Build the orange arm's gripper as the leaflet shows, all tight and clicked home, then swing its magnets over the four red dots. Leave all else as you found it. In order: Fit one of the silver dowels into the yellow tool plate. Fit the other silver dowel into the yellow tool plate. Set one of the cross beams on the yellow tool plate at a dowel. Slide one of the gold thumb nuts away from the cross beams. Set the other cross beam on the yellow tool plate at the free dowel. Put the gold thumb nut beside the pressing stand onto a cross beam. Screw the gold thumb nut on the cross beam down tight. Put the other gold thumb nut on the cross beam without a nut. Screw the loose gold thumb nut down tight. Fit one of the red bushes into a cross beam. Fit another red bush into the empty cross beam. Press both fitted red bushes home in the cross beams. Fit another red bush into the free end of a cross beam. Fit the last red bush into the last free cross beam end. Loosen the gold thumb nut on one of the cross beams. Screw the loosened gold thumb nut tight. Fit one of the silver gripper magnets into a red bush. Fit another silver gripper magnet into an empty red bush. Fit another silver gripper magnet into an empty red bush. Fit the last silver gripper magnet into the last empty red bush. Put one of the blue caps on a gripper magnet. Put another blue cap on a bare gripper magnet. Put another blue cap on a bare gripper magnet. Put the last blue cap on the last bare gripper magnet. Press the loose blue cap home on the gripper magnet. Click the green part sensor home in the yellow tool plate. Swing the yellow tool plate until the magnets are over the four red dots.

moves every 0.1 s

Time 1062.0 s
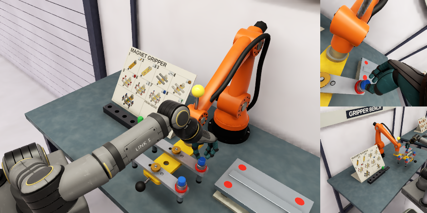C536 R537641386499600500596501529014t513526605i518554606m503552605e451609330

Rt500505500i500493500m500495500
Rt500505500i500493500m500495500
Rt500505500i500493500m500495500
Rt500506500i500494499m500494500
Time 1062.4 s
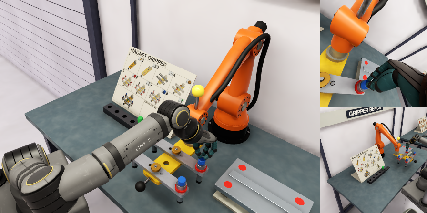C536 R537641386499600500596501529002t513532605i518547606m503547606e451609330

Rt501509497i500493497m500497498
Rt502520491i499485493m501493496
Rt503526487i498482491m501492495
Rt505531482i498477488m501490495
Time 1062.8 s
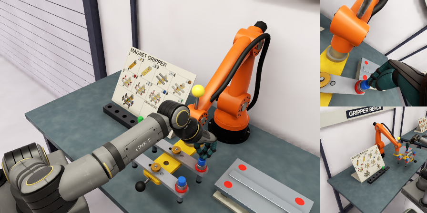C536 R537641386499600500596501529000t512538604i516543605m504542604e451609330

hold
hold
Rt506524486i498483491m502492496
Rt506522487i498484491m502493496
Rt505519490i498486493m502494497e501504499
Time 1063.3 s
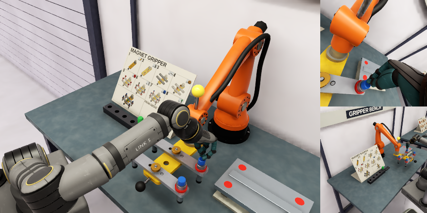C536 R537641386499600500596501529000t511542602i518539604m502540604e451609330

R501501501t504515493i499489495m502495498
R501502501
R501504502t504512495i499491496m502496498
R500505502t504510495i500492496m501496498
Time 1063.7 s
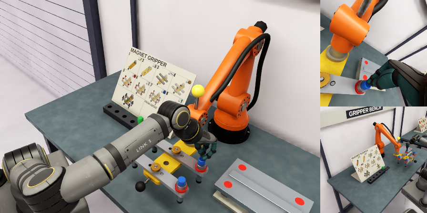C536 R537642386500600500596501529000t510541603i517539604m503541605e452610329

R500506501t504510496i500493497
R500507501t504511495i499492496
R500507500t505522488i498484492m501492496
R500509500
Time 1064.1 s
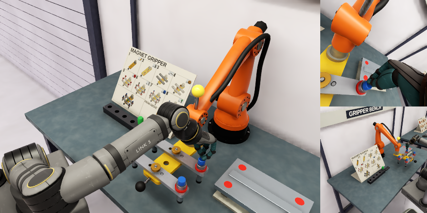C536 R537643386500600500596500529000t510542602i517539604m502540604e452611329

R501511499i499485492
R501511499t503506498i499496498m502498500
Rt503503499i500499499m502499500
Rt505516492i499490495m502494498
R501512499t505523487i498485492m501491496
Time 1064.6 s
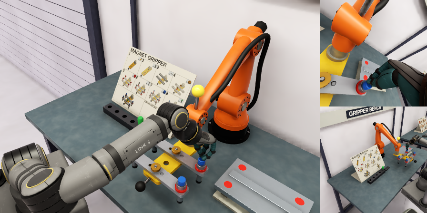C536 R537643386501600500596499529000t511542602i518538604m503541604e451611329

Rt506525484i498483490m501490495
Rt505523487i498485492m500491496
Rt504522488i498486492m499492496
Rt505524486i498485491m500491496
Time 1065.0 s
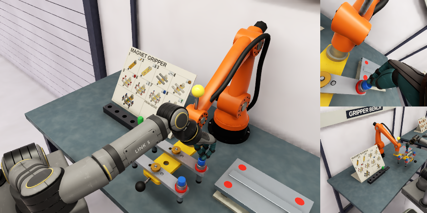C536 R537643386501600500596499529000t512542602i518538604m505541604e451611329

Rt504519489i498488493m499492496
Rt505516492i499490495m502494498
Rt505517491i499490495
Rt506520488i498488493m502493497
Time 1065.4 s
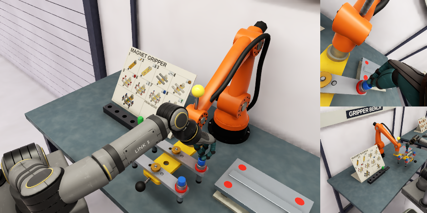C536 R537643386501600500596499530000t511543602i517537603m503541603e451611329

R502511500
R502509500t505521488i498487493m501492497
R503507500t506523486i498486492m502491496
R502503500t506524485i498486491
R501499501t503509496i499496498m500496499
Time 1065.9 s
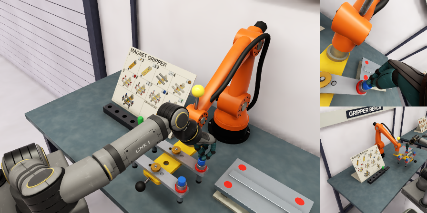C536 R537643386500600500596500529000t511545601i517535603m502539603e452611329

R501496500t505519489i498489494m502493498
R501494500500500500500t505517490i499489494m502494498
R501493501t504516492i498490495m501494497
R500494501t501502500i499500500m499498499
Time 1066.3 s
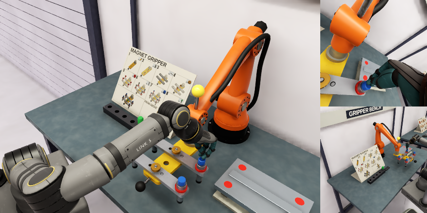C536 R537642386500600500596501529000t513546601i517535603m505539604e452610330

hold
Rt501492503i500505502m500501501
Rt503506497i499496498m501496498
hold
Rt503509495i499493496m501494496
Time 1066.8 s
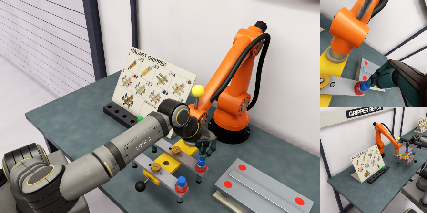C536 R537641386500600500596500529000t511546601i516536603m504541605e451609330

Rt504513493i499491495m501493496
R500499500t504514492i499490495
R500494501t502505497i499498499m500500499
R499487501t500484503i500514503m500514502
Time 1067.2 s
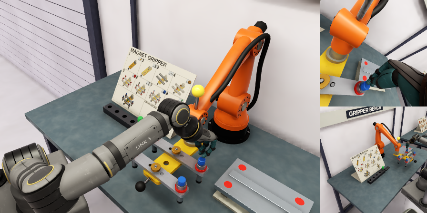C536 R537640386500600500596500529000t512546601i517535603m504540604e451609330

R490485505t501471504i501530503m500523502
R478486509t501466504i501533504m499527502e490493495
R463492514500499500500i501530505m500523503
R453498517t502469506m500514501
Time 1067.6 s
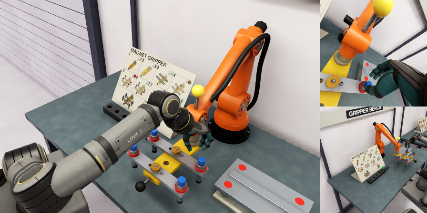C536 R529636389500600500595500530033t512519604i518563606m504565606e449607329

R447501518t501488501i500508500
R445503520500499501500e474494488
R449502525500499501500
R456502532
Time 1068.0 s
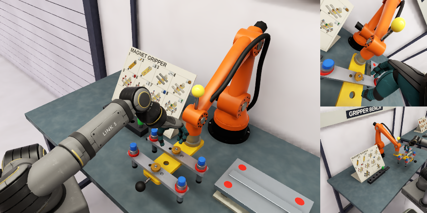C536 R511636396500600499595500531044t513511605i518568606m504568606e440604325

R462501540500499501500e498487509
R466502544
R468502547e508485519
R468502548500499500500
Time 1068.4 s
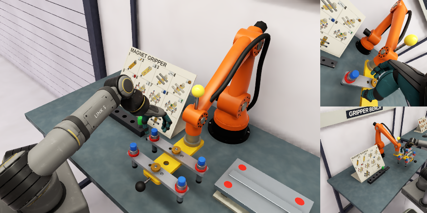C536 R500637411500600499595500531044t513511605i518568606m504568606e440599329

R469501548e509482526
R471502547500499500500
R475507547
R480514548e510481537
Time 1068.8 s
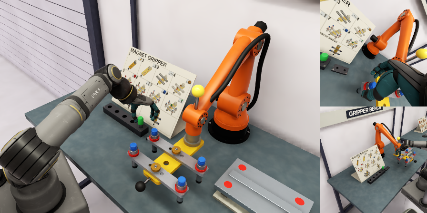C536 R490638426500600499595500532044t513511605i518568606m504568606e442592339

R488521549
R494526549
R498529549e512488549
R498530549501499500500
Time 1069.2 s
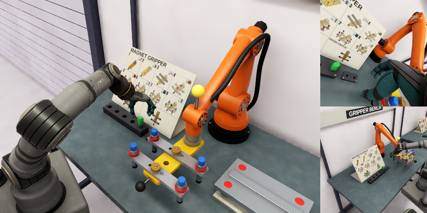C536 R487647443500600499595501532044t513511605i518568606m504568606e445586354

R498529549
R499528549
R499528548e521512548
R499530547
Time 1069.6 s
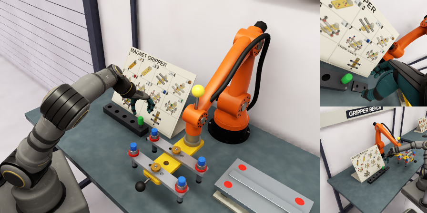C536 R486656459500600499594501533044t513511605i518568606m504568606e451587371

R497532537
R495532526
R495527514
R497520506
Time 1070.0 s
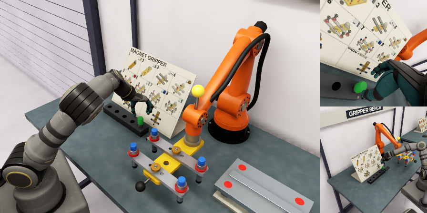C536 R485666468500600499594501533044t513511605i518568606m504568606e456593382

R499512501
hold
hold
hold
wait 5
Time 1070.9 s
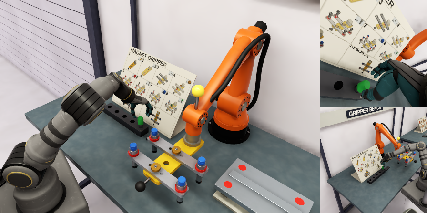C536 R484669468500600500594500533044t513511605i518568606m504568606e457594383

R501492498t500502500i499498500m500499500
R501484497t500508499i499495499m500497499
R501474491t500503500i500497500m500497500
R501469484t500507499i500496499m500497499
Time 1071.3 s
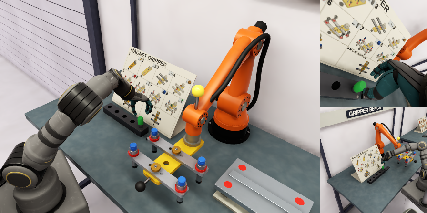C536 R485663466500600500594500533036t513516604i518564605m504565605e456592381

R502468472t500498500i500501500m500499500
R503468461i500501500
R504469453e477484455
R504468450
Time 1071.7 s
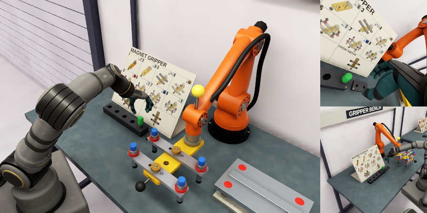C536 R485652454500600500594500533038t513514604i518565605m504564605e449586369

R504468449e482497449
R504468449
R505469450e490512449
R508471450
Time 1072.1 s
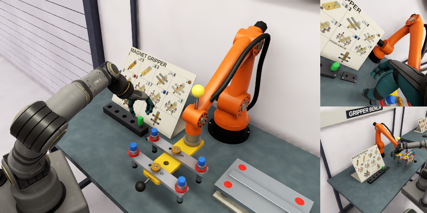C536 R487643439500600500594500533038t513514604i518565605m504565605e443586352

R514477451499501500500
R520485450499502500500e493519461
R526492451499503500500
R529496452
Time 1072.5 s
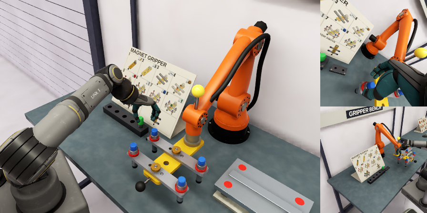C536 R493637421500600500595500531038t513514604i518565605m504565605e441592338

R530498452500503501500e493518473
R530498452500503500500
R530498452500503500500e493518478
R531499453499503500500
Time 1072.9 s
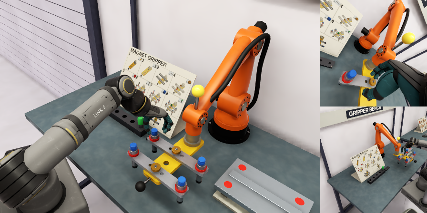C536 R503636405500600500596500528038t513514604i518565605m504565605e438598329

R535500457499504500500e499513488
R540502462499506500500
R547504469500508500500
R552505474500509500500e519503509
